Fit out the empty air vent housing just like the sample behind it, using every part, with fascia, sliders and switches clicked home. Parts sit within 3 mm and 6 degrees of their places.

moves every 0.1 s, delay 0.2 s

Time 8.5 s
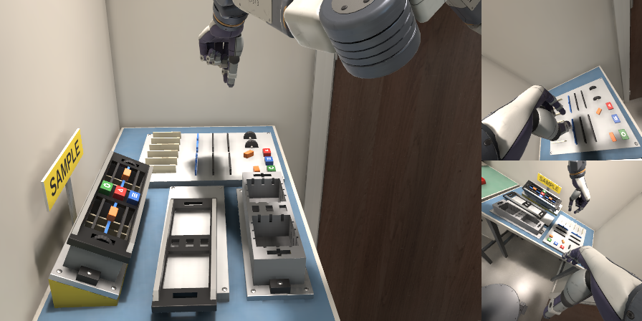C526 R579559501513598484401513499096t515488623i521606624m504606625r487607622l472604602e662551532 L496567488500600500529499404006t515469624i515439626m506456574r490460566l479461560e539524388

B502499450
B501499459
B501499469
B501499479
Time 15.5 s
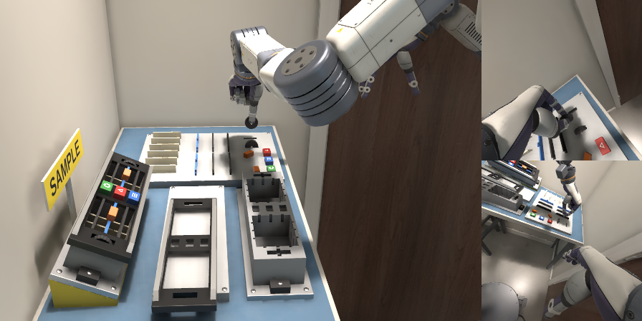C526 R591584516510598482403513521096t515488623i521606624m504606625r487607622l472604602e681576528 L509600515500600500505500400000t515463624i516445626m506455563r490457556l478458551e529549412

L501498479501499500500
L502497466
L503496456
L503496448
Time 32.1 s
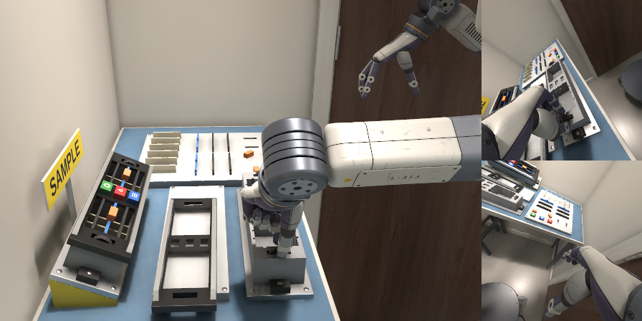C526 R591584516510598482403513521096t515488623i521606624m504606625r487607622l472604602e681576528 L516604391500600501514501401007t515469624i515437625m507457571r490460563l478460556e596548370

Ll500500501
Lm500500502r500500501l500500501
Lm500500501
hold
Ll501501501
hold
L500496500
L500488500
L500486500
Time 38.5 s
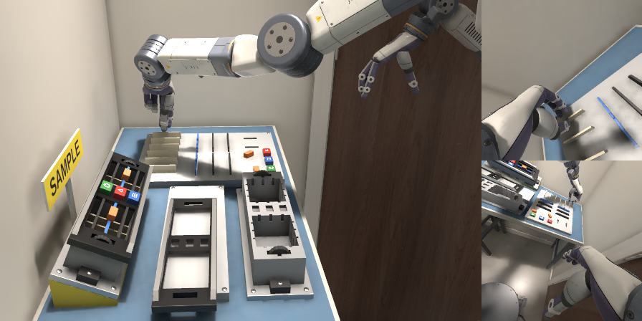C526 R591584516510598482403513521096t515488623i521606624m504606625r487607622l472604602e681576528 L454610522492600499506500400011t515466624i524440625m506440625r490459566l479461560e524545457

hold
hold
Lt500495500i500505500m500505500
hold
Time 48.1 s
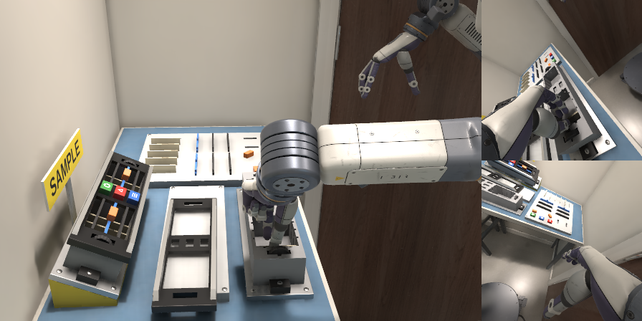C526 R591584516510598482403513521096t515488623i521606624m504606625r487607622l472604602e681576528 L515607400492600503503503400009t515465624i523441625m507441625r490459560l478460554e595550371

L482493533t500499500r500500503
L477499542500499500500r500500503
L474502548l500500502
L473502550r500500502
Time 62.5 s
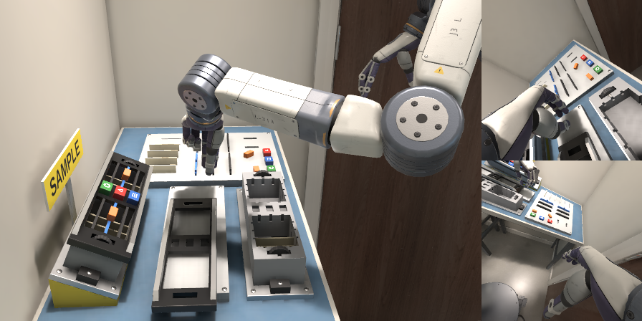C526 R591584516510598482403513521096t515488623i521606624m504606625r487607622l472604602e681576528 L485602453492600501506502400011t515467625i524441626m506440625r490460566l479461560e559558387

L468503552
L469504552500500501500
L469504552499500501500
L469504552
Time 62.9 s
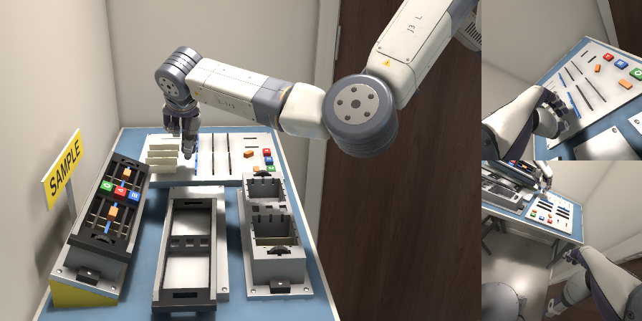C526 R591584516510598482403513521096t515488623i521606624m504606625r487607622l472604602e681576528 L473603474492600501506501400011t515467625i524441626m506440625r490460566l479461560e544558402

L469504551
L473505547
L478507539500501501500
L486512526
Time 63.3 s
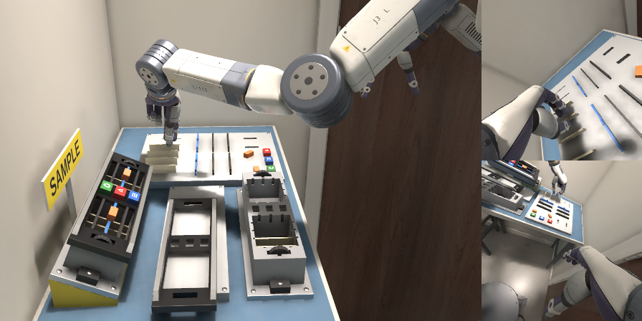C526 R591584516510598482403513521096t515488623i521606624m504606625r487607622l472604602e681576528 L460605494492600500506500400011t515467625i524441626m506440625r490460566l479461560e531556423

L493517513
L498519504
L500517501
L500511500
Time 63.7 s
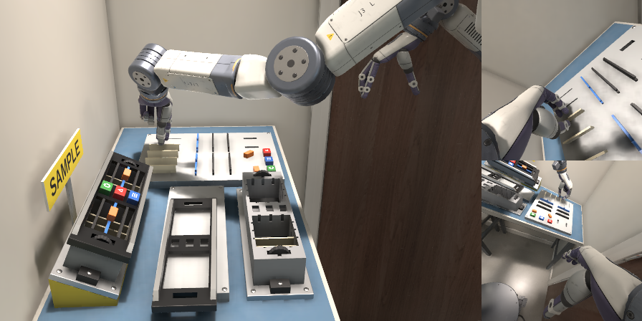C526 R591584516510598482403513521096t515488623i521606624m504606625r487607622l472604602e681576528 L455610503491600499505500400011t515467625i524441626m506440625r490460566l479461560e527552438

hold
hold
Lt500494500i500506500m500504501
hold
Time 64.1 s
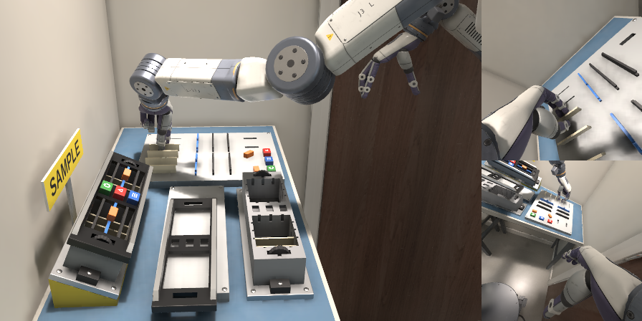C526 R591584516510598482403513521096t515488623i521606624m504606625r487607622l472604602e681576528 L455614503491600500505500400011t515467625i524441626m506440625r490460566l479461560e527552440

Lt500493499i500507499m500505500
Lt500494499i500505499m500506499
Li500503499m500502499
Lt501491497i499505498m499503498r500500498l500499499
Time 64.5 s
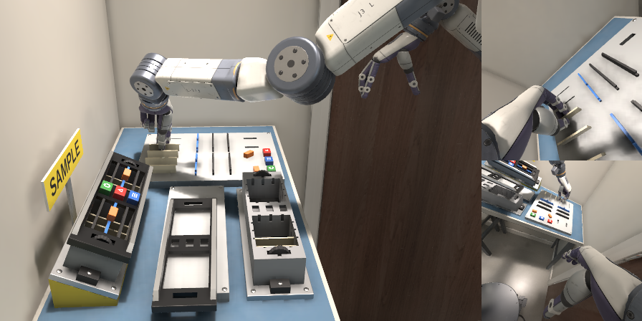C526 R591584516510598482403513521096t515488623i521606624m504606625r487607622l472604602e681576528 L455614503491600500505500400001t515461625i524446626m507445626r490460566l479461560e527552440

Lt502486495i498507497m499504497r500500497l501500497
Lt502486495m499505497r500500497l501500497
Li498508497r500500497l501500497
Lm500505498r500500497l500500497
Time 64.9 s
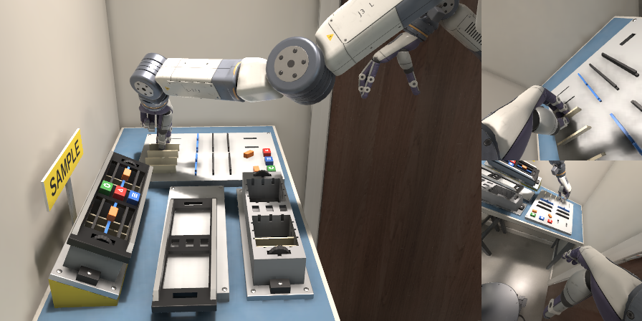C526 R591584516510598482403513521096t515488623i521606624m504606625r487607622l472604602e681576528 L455614503491600500505500400000t515460624i524447626m506446625r490460564l479461558e527552440

Lr500500497
Lr500500497l500500498
Li497508497r500499497l500499498
hold
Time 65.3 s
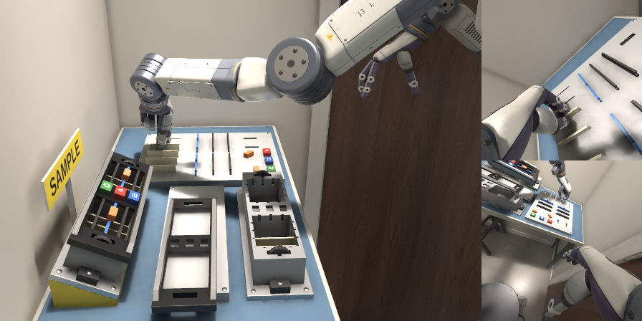C526 R591584516510598482403513521096t515488623i521606624m504606625r487607622l472604602e681576528 L455614503491600500505500400000t515460625i525447626m506446625r490460560l479461554e527552440

L500496500
L500487500r499499498l500499499
L500479499
L501475498
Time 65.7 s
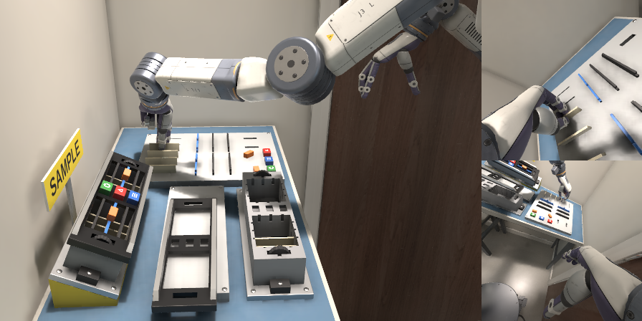C526 R591584516510598482403513521096t515488623i521606624m504606625r487607622l472604602e681576528 L455613504491600500505500400000t515460625i523447626m506446625r490459558l479460553e527552440

L504475494r500498499l500499499
L507478489
L510483485
L511489483e508506479
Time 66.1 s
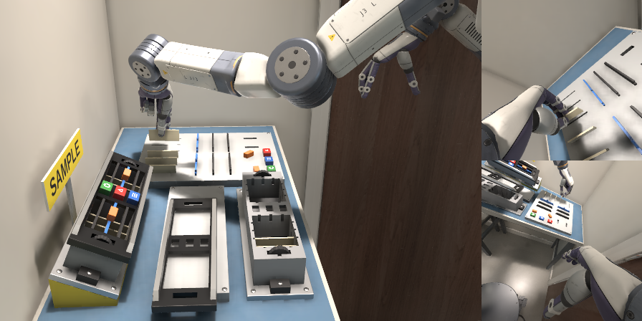C526 R591584516510598482403513521096t515488623i521606624m504606625r487607622l472604602e681576528 L456603502491600500505500400000t515460624i523447626m506446625r490458556l478459551e527552436

L509495486
L504498492
hold
hold
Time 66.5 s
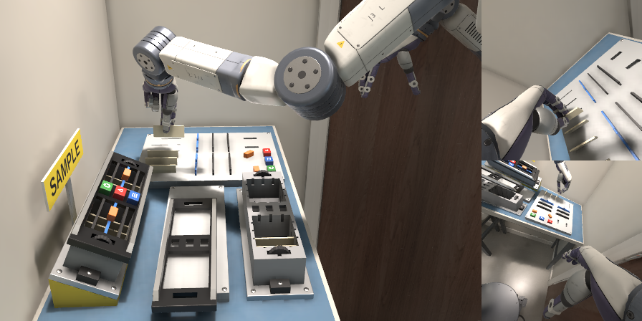C526 R591584516509598482403513521096t515488623i521606624m504606625r487607622l472604602e681576528 L460599496491600500505500400000t515460625i523447626m506446625r490457556l478458551e529554427

hold
L506500491
L513500480
L520499469501500500500
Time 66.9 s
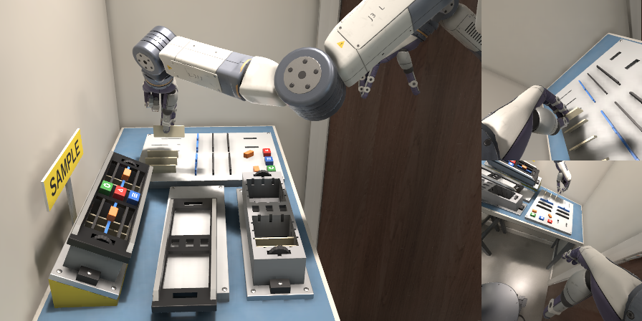C526 R591584516510598482403513521096t515488623i521606624m504606625r487607622l472604602e681576528 L460599496491600500505500400000t515460625i523447626m506446625r490457556l478458551e529554427

L525499461
L529499454
L531498451
L532498449e536504455
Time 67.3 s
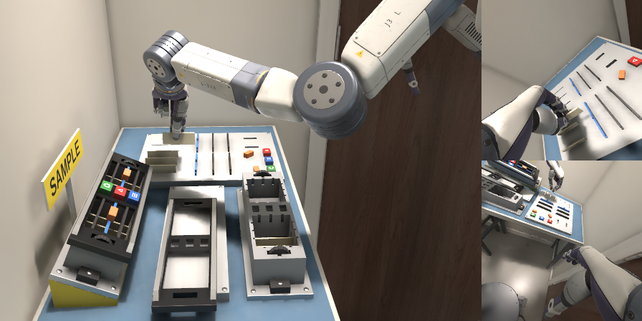C526 R591584516510598481403513521096t515488623i521606624m504606625r487607622l472604602e681576528 L468599483491600501506501400000t515460625i523447626m506446625r490457556l478458551e535556414

L533499449501500500500
L533499449
L533499449
L533499449500500499500
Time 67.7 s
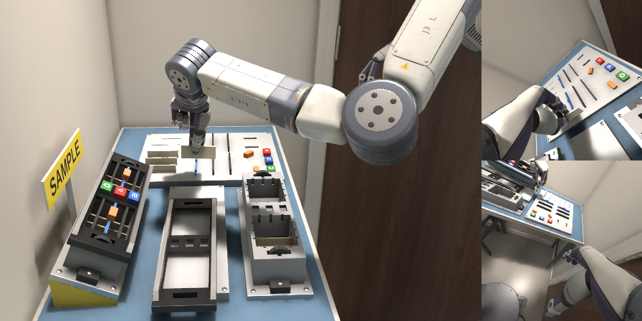C526 R591584516510598481403513521096t515488623i521606624m504606625r487607622l472604602e681576528 L481598463490599502506502400000t515460624i523447626m506446625r490457556l478458551e549558396

L533499449
L532499449501500499500
L532499449
L532499450
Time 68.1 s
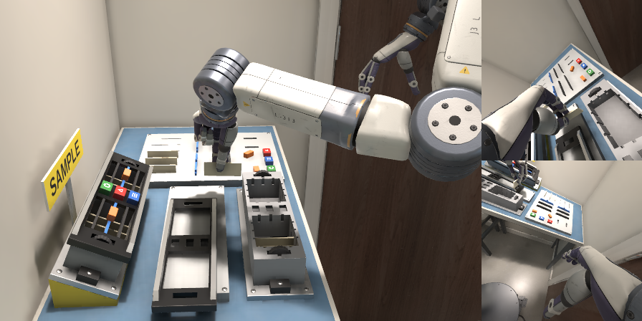C526 R591584516509598481403513521096t515488623i521606624m504606625r487607622l472604602e681576528 L494597442490600502506503400000t515460624i523447626m506446625r490457556l478458551e566557382

L532499450500500500500
L530499453
L527500458
L521506468500500499500
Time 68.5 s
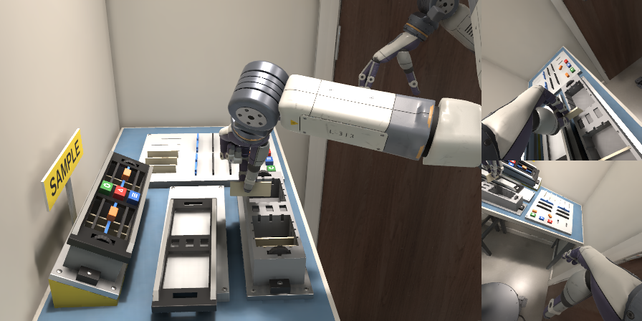C526 R591584516509598481403513521096t515488623i521606624m504606625r487607622l472604602e681576528 L507597422490599503506504400000t515460624i523447626m506446625r490457556l478458551e584553374

L513513480
L505511491
L501505497t501487495
hold
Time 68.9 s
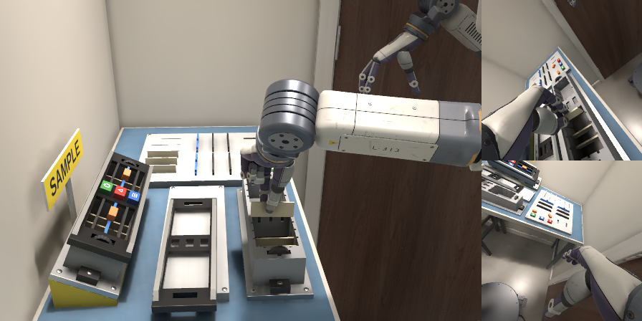C526 R592584516509598482403513521096t515488623i521606624m504606625r487607622l472604602e681576528 L514599411491599504506504400000t515460624i523447626m506446625r490457556l478458551e595550371

hold
hold
hold
hold
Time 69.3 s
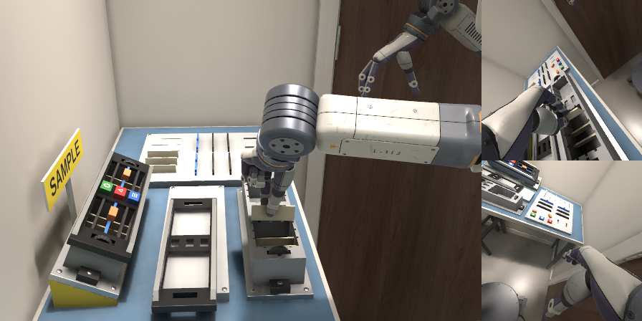C526 R591584516510598482403513521096t515488623i521606624m504606625r487607622l472604602e681576528 L514600410491600504506504400000t514460624i523447626m506446625r490457556l478458551e596550371

L500500501501499502500
L501500501501497504500
L501501500500498505500
L501502500500499504500
L500502500
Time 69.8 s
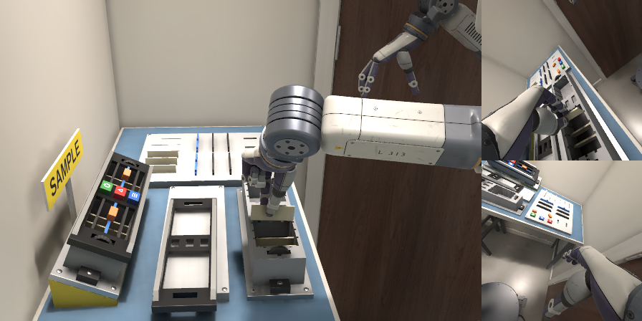C526 R591584516510598482403513521096t515488623i521606624m504606625r487607622l472604602e681576528 L514600411488599504508505400000t514460624i523447626m506446625r490457556l478458551e597551372

L501503500
hold
L502503500
L501502500500500498500
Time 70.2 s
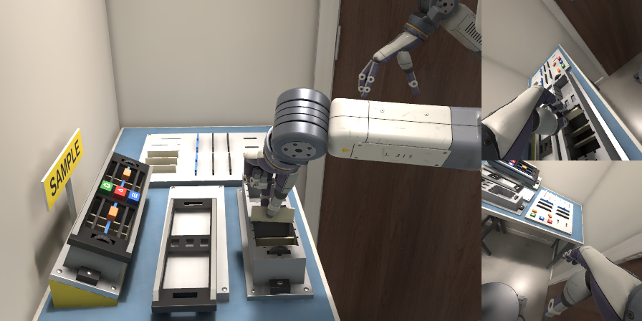C526 R591584516510598482403513521096t515488623i521606624m504606625r487607622l472604602e681576528 L514601411485599504508505400000t514460624i523447626m506446625r490457556l478458551e600552373

L500503500500500496500
L498503500500500495500
L497503500500500495500
L498502500500500496500
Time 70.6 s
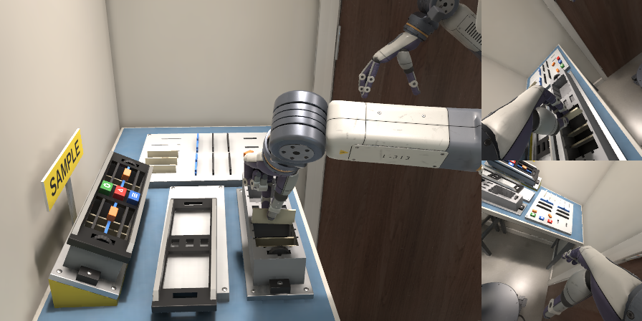C526 R591584516510598482403513521096t515488623i521606624m504606625r487607622l472604602e681576528 L515602411488599504508505400000t514460624i523447626m506446625r490457556l478458551e599552373

hold
hold
hold
hold
L500503500
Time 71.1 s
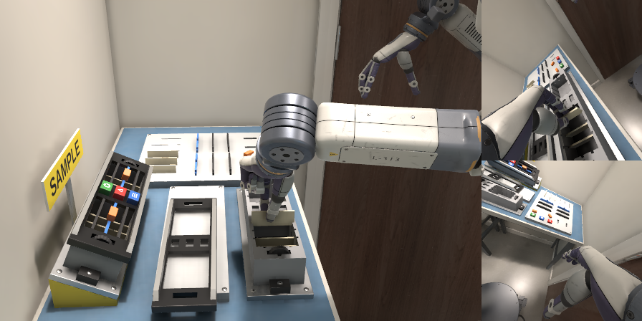C526 R591584516510598482403513521096t515488623i521606624m504606625r487607622l472604602e681576528 L514603411492600504509505400000t514460624i523447626m506446625r490457556l478458551e596551372

L500507500
L500510500
L500509500t502490497i499506498m500504498
L500506500t501497499i500502499m500501499
Lt500501500i500499500m500499500
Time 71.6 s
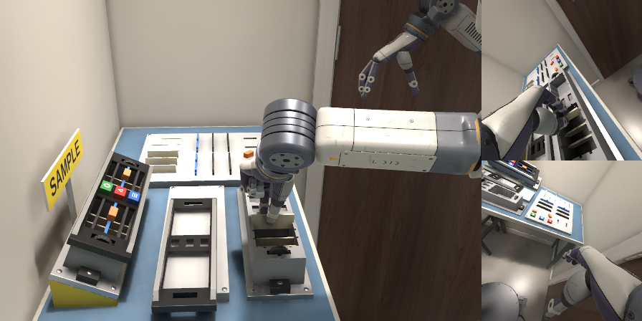C526 R591584516510598482403513521096t515488623i521606624m504606625r487607622l472604602e681576528 L514605411492600504509505400000t514460624i523447626m506446625r490457556l478458551e596552373

Lt500503500i500497500m500497500
Lt500505500i499495500m500495500
Lt500505500i500494500m500495500r500502503l500502504
Lt500503500i500496500m500498500r500503504l500501503
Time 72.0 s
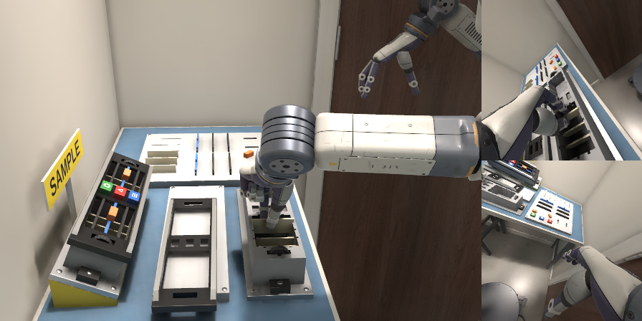C526 R591584516510598482403513521096t515488623i521606624m504606625r487607622l472604602e681576528 L514606411492600504509505400002t514462625i524445626m506444625r490457556l478458551e596552373

Lr500501505l501502506
Lr500501503l501500503
Ll500500503
Lr500500502l500500502
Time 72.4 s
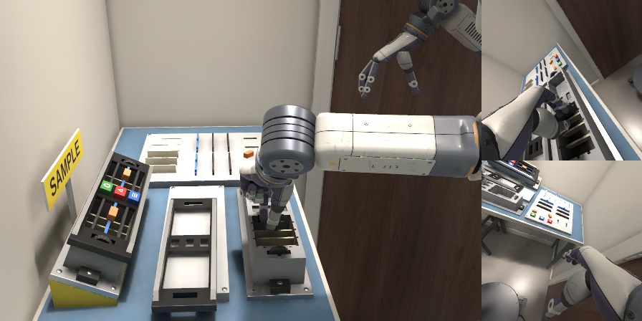C526 R591584516510598482403513521096t515488623i521606624m504606625r487607622l472604602e681576528 L514606411492600504509505400011t514466625i523440626m506440625r490459560l478460555e596552373

Lr500500502
Lr500500502
Lr500500502l501500501
Lr500500502
Lr500500502
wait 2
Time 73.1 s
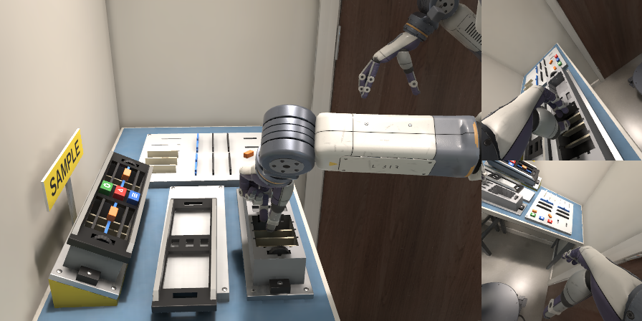C526 R591584516510598482403513521096t515488623i521606624m504606625r487607622l472604602e681576528 L514606411492600504509505400011t514466625i523440626m506441625r490460566l479460559e596552373

L500491501
L499481502
L494477508
L488481516
L480490528
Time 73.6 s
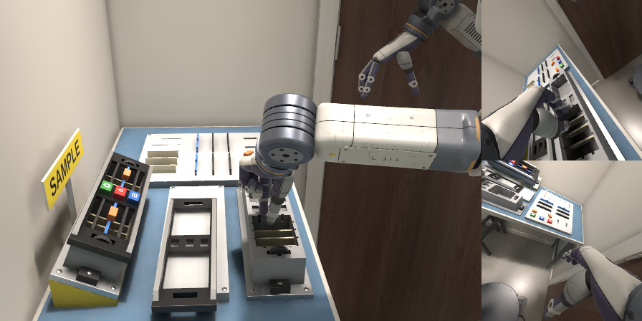C526 R591584516510598482403513521096t515488623i521606624m504606625r487607622l472604602e681576528 L514602411492600504509505400011t514466625i523440626m506441625r490460566l479460559e596551372

L474499537500501500500
L470504543499501500500e462513515
L468505545
L467504546
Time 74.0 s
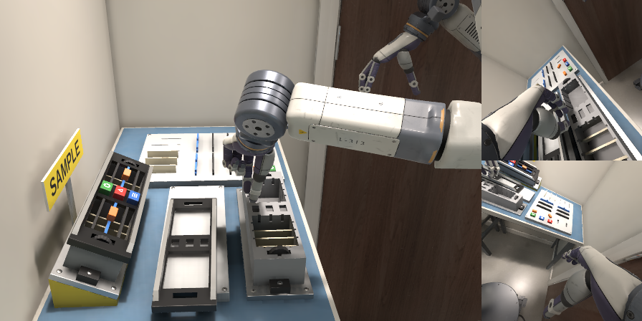C526 R591584516510598482403513521096t515488623i521606624m504606625r487607622l472604602e681576528 L506599423492600504508504400011t514466625i523440626m506441625r490460566l479460559e587552373

L467504547499500501500
L467504547
L467504546
L467504546500501501500
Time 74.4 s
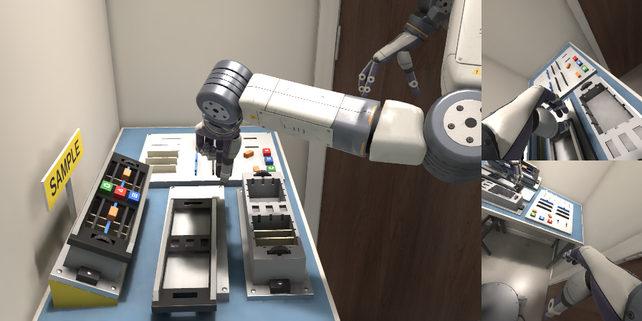C526 R591584516510598482403513521096t515488623i521606624m504606625r487607622l472604602e681576528 L493601441493600502508503400011t514466625i523440626m506441625r490460566l479460559e570557381

L467504546499501501500
L468504547
L468504547
L468504546
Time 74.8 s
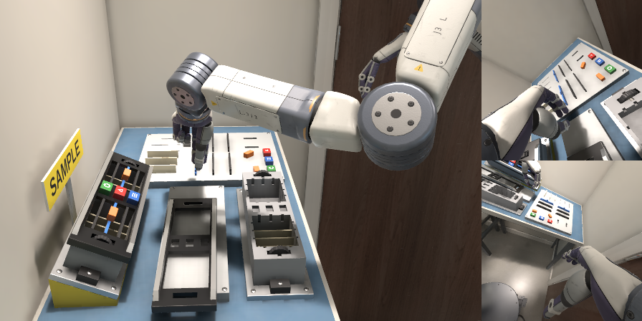C526 R591584516510598482403513521096t515488623i521606624m504606625r487607622l472604602e681576528 L479602460492600501506502400011t514466625i523440626m506441625r490460566l479460559e553558392

L468504546500501501500
L468504546499501501500
L469504544
L472506539
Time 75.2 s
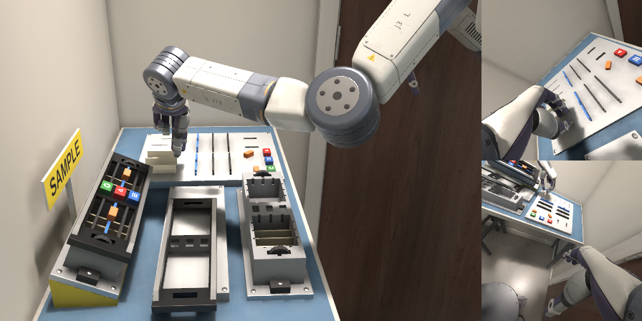C526 R591584516510598482403513521096t515488623i521606624m504606625r487607622l472604602e681576528 L467604478492600501506501400011t514466625i523440626m506441625r490460566l479460559e539557408

L478508532500500501500
L487513519
L495517509
L499518502
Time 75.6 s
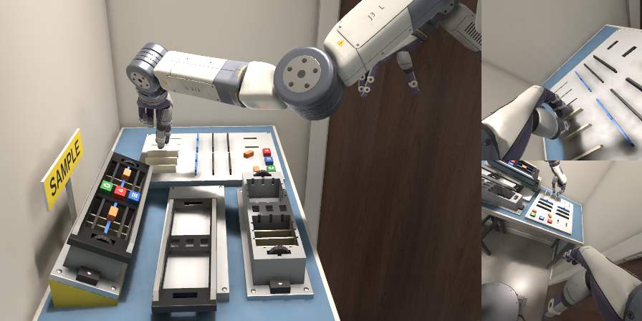C526 R591584516510598482403513521096t515488623i521606624m504606625r487607622l472604602e681576528 L456607493492600500506500400011t514466625i523440626m506441625r490460566l479460559e529554426

L500516500
L500510500500500500500
hold
hold
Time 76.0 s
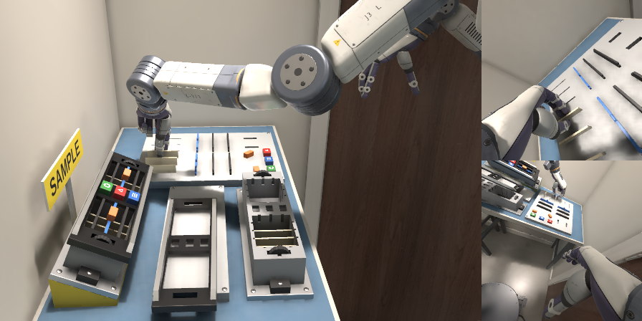C526 R591584516510598482403513521096t515488623i521606624m504606625r487607622l472604602e681576528 L456613494491600500506500400011t514466625i523440626m506441625r490460566l479460559e528554432

L500500500t501494500i500506500m500504500
hold
Lt500494500i500506500m500505501
Lt500495499i500506499m500505500
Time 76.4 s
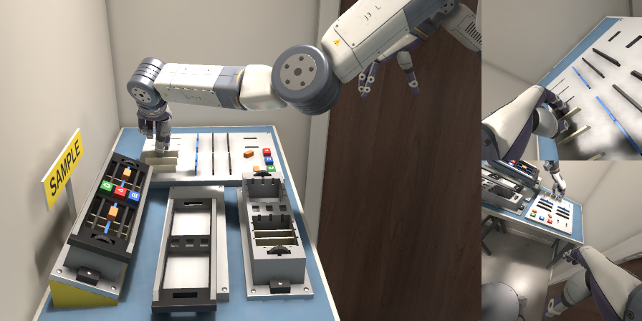C526 R591584516510598482403513521096t515488623i521606624m504606625r487607622l472604602e681576528 L456614494491600500506500400006t515463625i524443626m506443625r490460566l479460559e528554432

Lt500500499i500502500m500505500
Lt501494498i499503499m500502499
Lt501488496i498505498m499502497r500500497l500500498
Lt501483495i498506497m499504497
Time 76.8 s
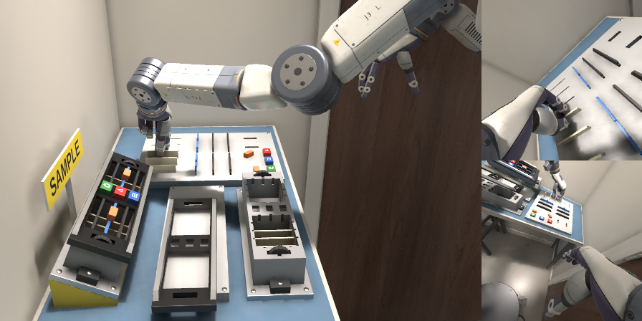C526 R591584516510598482403513521096t515488623i521606624m504606625r487607622l472604602e681576528 L456614494491600500506500400001t515462625i524447626m507447626r490460566l479460559e528554432

Lt501486495i499507497m499505497r500500497l501500497
Lr500500497
Ll501500498
Lr500500497l500500498
hold
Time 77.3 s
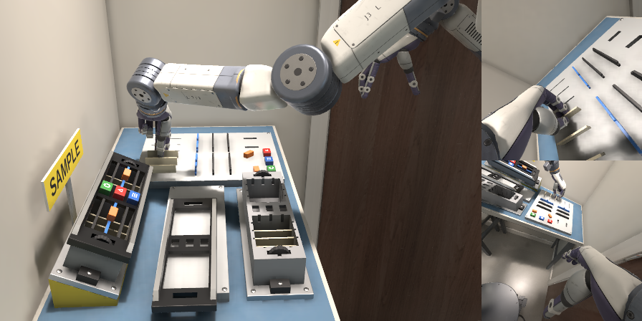C526 R591584516510598482403513521096t515488623i521606624m504606625r487607622l472604602e681576528 L456614494491600500506500400000t515459624i524446626m506446625r490460562l479460556e528554432

Lr500499497l500500498
L500494500
L500485500r500499498l500499498
L500476499
L501472499
